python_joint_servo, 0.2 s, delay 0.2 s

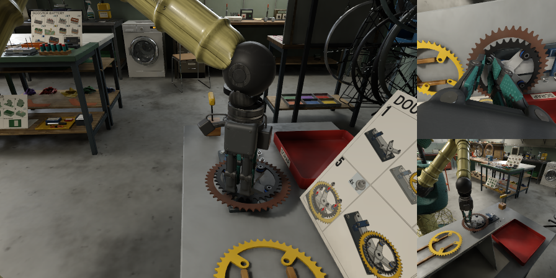R joints 138 -16 -63 124 53 -60 -9, 485 -534 967, 1 0 -100, 98 22 1, 17. Torso joints 506. Base. Camera 75 -714 1312, 74 47 -48, 53 -85 0
arm.servo_j([2.409, -0.275, -1.094, 2.156, 0.924, -1.048, -0.149])
arm.gripper.move(0.017)
torso.move(0.506)
base.move(0.000, 0.000, 0.000)

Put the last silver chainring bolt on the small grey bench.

arm.servo_j([2.433, -0.267, -1.087, 2.173, 0.901, -1.031, 0.572])
